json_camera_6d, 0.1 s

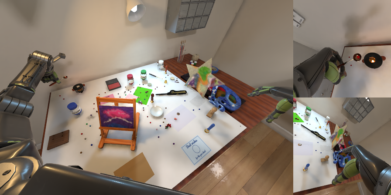R 468 36 404, 1 53 85, -1 -85 53, 96, tips 15 -12 123, 21 106 124, 4 106 125, -13 107 122, -28 104 102. L -605 -96 661, -1 68 73, 93 28 -25, 0, tips 18 -35 106, 20 -53 108, 7 -45 62, -10 -43 56, -22 -42 51. Base. Head 10 48. Camera 592, 0 -67 -75
{"right": {"position": [0.468, 0.036, 0.404], "rotation": [-1.000, 0.015, 0.001, -0.012, -0.850, 0.527], "gripper": 0.096, "thumb": [0.015, -0.012, 0.123], "index": [0.021, 0.106, 0.124], "middle": [0.004, 0.106, 0.125], "ring": [-0.013, 0.107, 0.122], "little": [-0.028, 0.104, 0.102]}, "left": {"position": [-0.605, -0.096, 0.661], "rotation": [0.374, -0.678, 0.633, 0.927, 0.280, -0.248], "gripper": 0.000, "thumb": [0.018, -0.035, 0.106], "index": [0.020, -0.053, 0.108], "middle": [0.007, -0.045, 0.062], "ring": [-0.010, -0.043, 0.056], "little": [-0.022, -0.042, 0.051]}, "base": [0.000, 0.000, 0.000], "head": [0.174, 0.837]}

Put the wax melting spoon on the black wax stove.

{"right": {"position": [0.469, 0.037, 0.403], "rotation": [-1.000, 0.014, -0.001, -0.013, -0.851, 0.526], "gripper": 0.096, "thumb": [0.015, -0.012, 0.123], "index": [0.021, 0.106, 0.124], "middle": [0.004, 0.106, 0.125], "ring": [-0.013, 0.107, 0.122], "little": [-0.028, 0.104, 0.102]}, "left": {"position": [-0.604, -0.096, 0.660], "rotation": [0.374, -0.678, 0.632, 0.927, 0.282, -0.247], "gripper": 0.000, "thumb": [0.019, -0.040, 0.104], "index": [0.019, -0.049, 0.104], "middle": [0.007, -0.044, 0.063], "ring": [-0.011, -0.042, 0.056], "little": [-0.022, -0.042, 0.051]}, "base": [0.016, 0.015, 0.000], "head": [0.172, 0.837]}
